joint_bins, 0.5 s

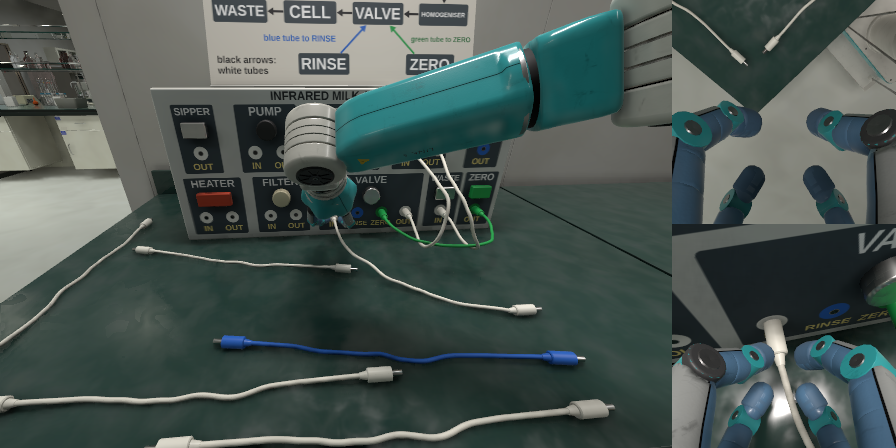R joints 79 14 -86 66 -148 71 51, 635 -41 77, 73 -15 -67, -61 -60 -52, 23, tips 0 -17 124, 18 0 123, 0 20 123, -19 0 123. L joints 93 87 -61 126 -62 98 -26, 330 299 335, 0 0 -100, 0 -100 0, 40, tips 0 27 123, 27 0 123, 0 -27 123, -27 0 123. Torso joints 434. Base. Head -5 26. Camera 168 -7 278, 90 -7 -44, -8 -100 0

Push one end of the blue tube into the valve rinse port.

129 130 129 133 129 131 129 44 128 128 128 128 128 128 128 127 128 128 128 128 128 128 128 128 128 128 128 82 128 128 128 128 128 128 128 128 128 128 128 128 128 128 128 128 128 128
